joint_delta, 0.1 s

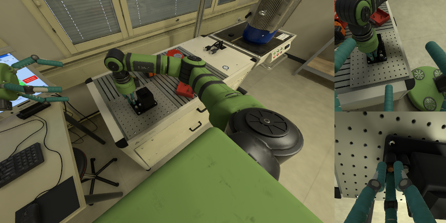R joints 76 28 -75 85 -103 97 14, 525 -121 57, 0 0 -100, 65 -76 0, 14. L joints 63 31 -30 93 -65 90 -15, 466 43 305, -17 -89 -43, -92 -2 39, 102. Torso joints 753. Camera 107 -43 519, 45 -34 -83, -60 -80 0

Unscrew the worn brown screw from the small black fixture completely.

R497499505499497503569486
